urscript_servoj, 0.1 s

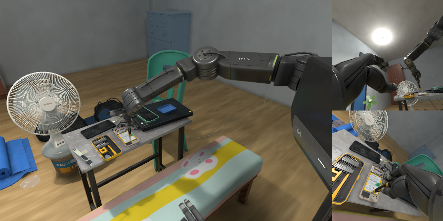R joints 91 25 -119 57 65 -73 105, 670 -297 102, 0 -5 -100, 47 -88 4, 6, tips 12 30 104, 20 48 105, 5 50 105, -8 36 46, -19 35 42. L joints -8 42 -38 109 26 38 25, 398 83 110, 53 -82 -19, -42 -7 -90, 41, tips 12 -13 105, 20 -66 106, 5 -66 105, -8 -34 55, -18 -33 50. Torso joints 552. Camera 416 414 602, 11 -86 -50, -99 -12 0
servoj([1.5851, 0.4327, -2.0721, 0.9971, 1.1404, -1.2806, 1.8295]) # right
rq_move(237) # right
set_thumb([0.012, 0.030, 0.104]) # right
set_index([0.020, 0.048, 0.105]) # right
set_middle([0.005, 0.050, 0.105]) # right
set_ring([-0.008, 0.036, 0.046]) # right
set_little([-0.019, 0.035, 0.042]) # right
servoj([-0.1457, 0.7288, -0.6567, 1.8970, 0.4548, 0.6644, 0.4424]) # left
rq_move(126) # left
set_thumb([0.012, -0.013, 0.105]) # left
set_index([0.020, -0.066, 0.106]) # left
set_middle([0.005, -0.066, 0.105]) # left
set_ring([-0.008, -0.034, 0.055]) # left
set_little([-0.018, -0.033, 0.050]) # left
set_torso([0.552])

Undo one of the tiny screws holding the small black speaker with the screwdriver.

servoj([1.6292, 0.5483, -2.1096, 1.1736, 1.0575, -1.0912, 1.6730]) # right
rq_move(255) # right
set_thumb([0.015, 0.049, 0.096]) # right
set_index([0.018, 0.039, 0.101]) # right
set_middle([0.005, 0.041, 0.101]) # right
set_ring([-0.008, 0.035, 0.047]) # right
set_little([-0.018, 0.035, 0.042]) # right
servoj([-0.1462, 0.7294, -0.6553, 1.9006, 0.4559, 0.6610, 0.4417]) # left
set_little([-0.018, -0.033, 0.049]) # left
set_torso([0.551])
